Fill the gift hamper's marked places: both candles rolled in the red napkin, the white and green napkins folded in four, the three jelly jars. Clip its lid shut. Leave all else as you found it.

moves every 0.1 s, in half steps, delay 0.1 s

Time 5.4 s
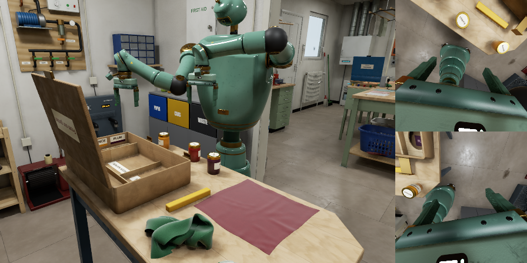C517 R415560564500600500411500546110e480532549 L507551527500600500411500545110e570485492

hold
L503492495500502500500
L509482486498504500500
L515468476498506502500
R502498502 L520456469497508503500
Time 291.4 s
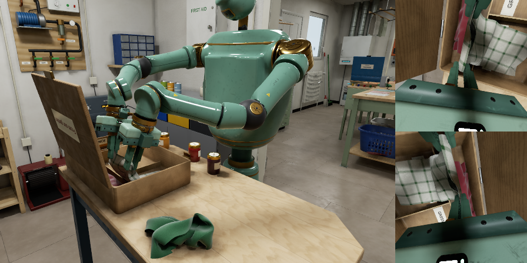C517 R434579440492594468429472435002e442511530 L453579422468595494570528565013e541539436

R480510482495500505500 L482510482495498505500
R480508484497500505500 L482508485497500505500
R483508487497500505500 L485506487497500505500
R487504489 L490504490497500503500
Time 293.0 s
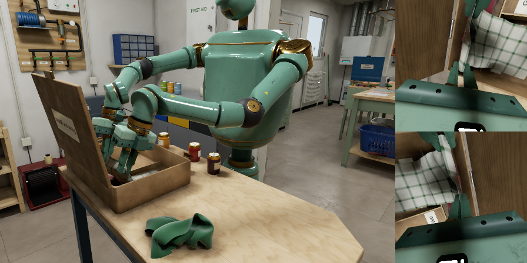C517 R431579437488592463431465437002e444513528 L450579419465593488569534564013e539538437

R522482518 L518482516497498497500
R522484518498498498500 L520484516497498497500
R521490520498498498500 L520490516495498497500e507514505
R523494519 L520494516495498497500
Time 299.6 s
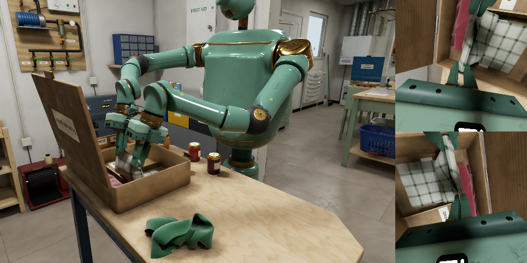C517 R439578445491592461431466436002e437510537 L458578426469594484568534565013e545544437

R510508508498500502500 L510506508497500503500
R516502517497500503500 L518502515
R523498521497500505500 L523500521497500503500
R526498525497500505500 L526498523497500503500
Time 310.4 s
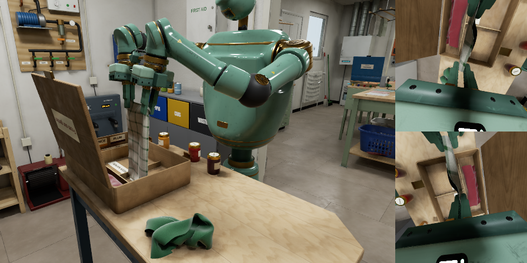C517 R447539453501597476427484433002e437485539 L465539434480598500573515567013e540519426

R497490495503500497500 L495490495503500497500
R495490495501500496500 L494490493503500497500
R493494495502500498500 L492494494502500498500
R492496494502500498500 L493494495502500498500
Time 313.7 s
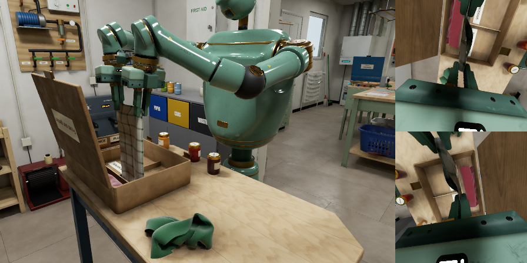C517 R441540447507598480427492432002e441488531 L462540430485599505573507568013e536515428

R503512503 L505514503
R510512508502500500500 L510512506502500498500
R515512513 L512512510
R520510518502500498500 L515510513502500498500
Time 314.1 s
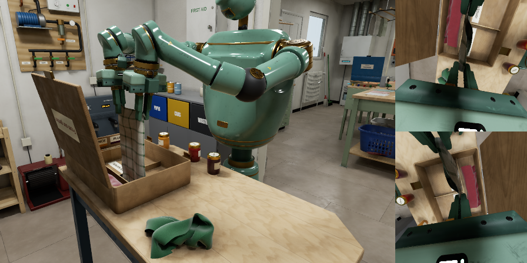C517 R442543448509598482427494432002e441489531 L463543431486599506573506568013e537517428

R523512521 L518512516
R523512521502500498500 L518512516
R521514520 L518512516502500498500
R520514518 L518512516
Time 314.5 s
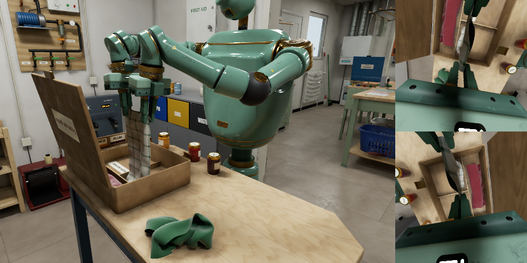C517 R447546452510598482427495432002e438490534 L466546434487599507573505568013e540519426

R521514520 L520514516
R523516519502500498500e493500514 L520516518502500500500
R521516520e494496512 L518514518
R521516520e494498512 L518516518
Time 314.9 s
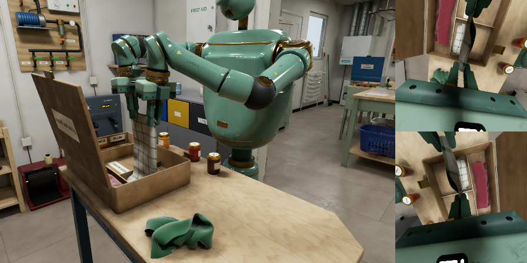C517 R451549456511598483426496432002e437491537 L470549438488599507573504568013e543522424

R521514520502500500500e494504512 L518516518502500498500
R523516519e494508512 L520516518
R523514519e494506512 L522516518
R523516521502500498500e494504512 L523516519
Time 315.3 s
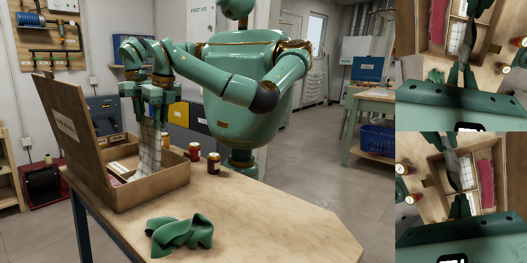C517 R455553460511598483426497432002e435491540 L474553441489599508573503568013e545524423

R524516523 L523516521502500500500
R521516522 L523516521e514520499
R523518521 L523518519
R523518521 L521518520
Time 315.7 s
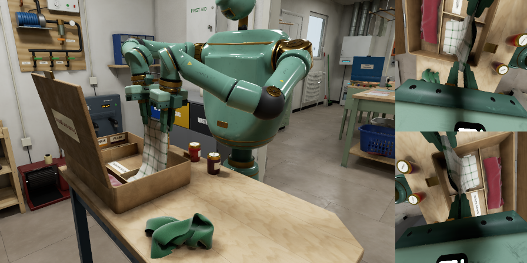C517 R460556465512598484426498432002e434492542 L478556446489599509573502568013e549528423

R521516520502500500500 L520518518502500498500
R518518518 L518518516
R518520516502500498500 L518520515
R516520515 L516520515
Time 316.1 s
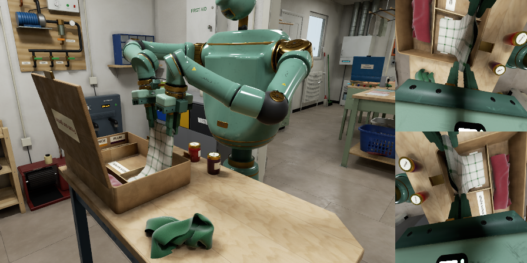C517 R464560469512598485426498432002e433494544 L482561449489599509573501568013e552531422

R515522513 L516520515
R513524511 L515522513502500498500
R513524511502500500500 L513524511
R511522512 L510524510e510524510
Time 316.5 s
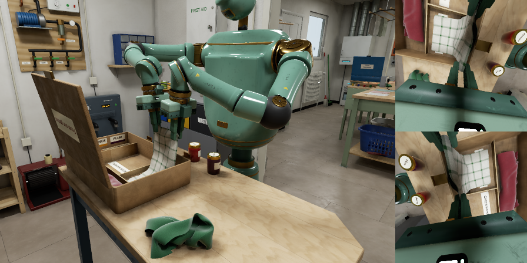C517 R467565471513598485426499432002e433496545 L485565452490599510573500568013e554535423

R510524510 L510522510
R508522506500500498500 L508522508
R505522503502500498500 L505522503502500498500
R500522502 L502522502
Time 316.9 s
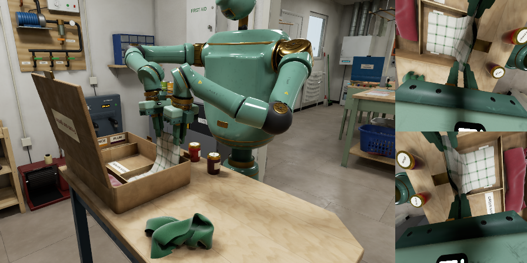C517 R469570473514598486426500432002e433499545 L487570454491599510573500568013e556539425

R500522500 L500520500
R500518500502500498500 L500520500
R502518500 L500518500502500498500
R500518500 L500518498
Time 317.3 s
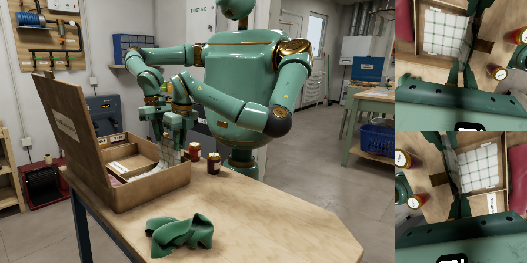C517 R469575473515598487426502432002e433502545 L487575454492599511573498568013e557542426

R498518498502500500500 L498518498
R498516498 L498516498502500500500
R498514498 L498512498
R498510498 L500510498
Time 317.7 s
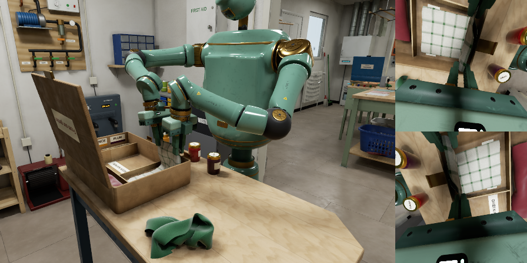C517 R468578472515598488426503432002e434505544 L487579453493599513573496568013e557544428

R498506498500500498500 L500508498
hold
hold
hold
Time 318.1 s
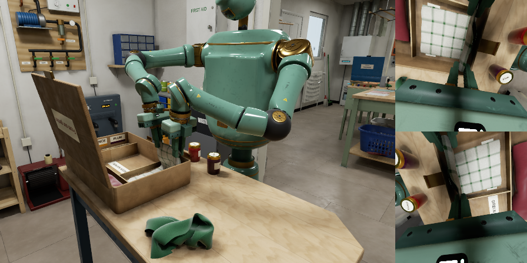C517 R468580472516598488426504432002e434506544 L486580453493599513573496568013e558545429

hold
R500496500 L500496500
R500494500502500500500 L500492500502500498500e495500503
R502490500 L500490500e494496501
R502488500 L500488500
R500488500502500500500 L498486500
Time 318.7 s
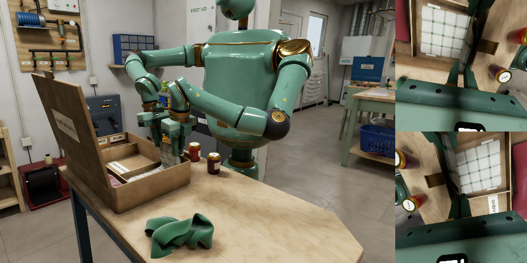C517 R468579472516598488426504432002e434505543 L486579453494599513573495568013e557545429

R500488498 L498486498502502500500
R497490497502500500500 L497488497
R497492497502500498500 L497492497502500498500
R494494493502500498500 L493496495502500498500
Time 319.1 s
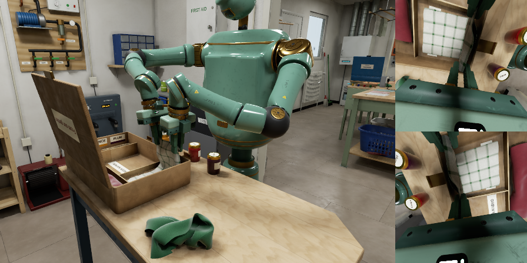C517 R467576471517598489426505433002e434504543 L486576452494599514574494568013e556542428

R490496492503500497500 L490496492503500497500
R488498490 L487496489503500497500
R487498489502500498500 L487498489
R490500490 L490498490
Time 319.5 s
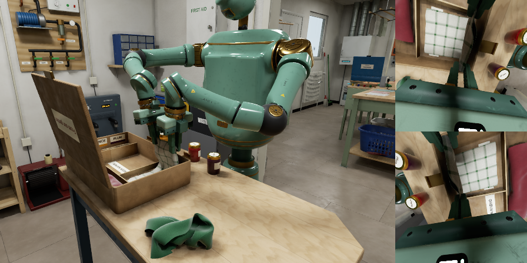C517 R466576469519598491427508433002e435504542 L484576451497599516573491568013e554541428

R492500494 L492498494500500498500
R497498497 L497498497
R500498498502500500500 L500500498500500500500
R500498500
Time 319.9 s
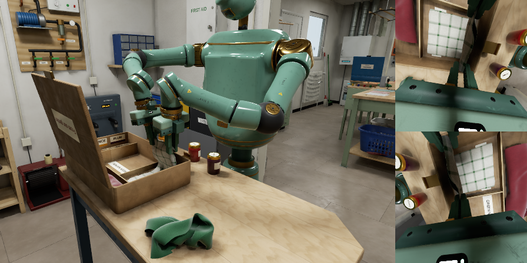C517 R464576468519598492427509433002e435504541 L482575449498599516573490567013e552540428

R500500500500500500500
L500498502
hold
R500498502
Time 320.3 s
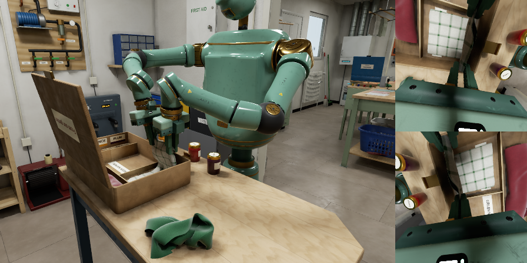C517 R464576468519598492427509433002e435504540 L482576449497599517573491568013e552540428

hold
R500498500 L500500498
R497500497502500498500 L497500495502500498500
R492502492503500495500 L494502491503500495500
R489504488503500495500 L491502488503500495500
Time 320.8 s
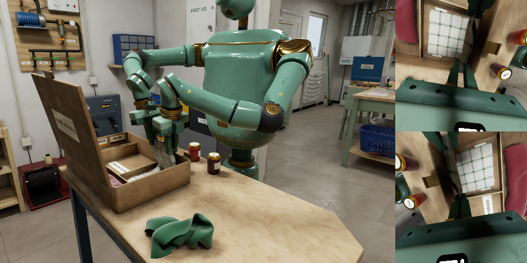C517 R463576467520598492427510433002e435504540 L481576448498599517573490567013e552540428

R485504487503500495500 L489506486501500496500
R482506485503500495500 L486508483501500494500
R482510484503500493500 L484508483502500491500
R482512484505500493500 L482508484503500493500
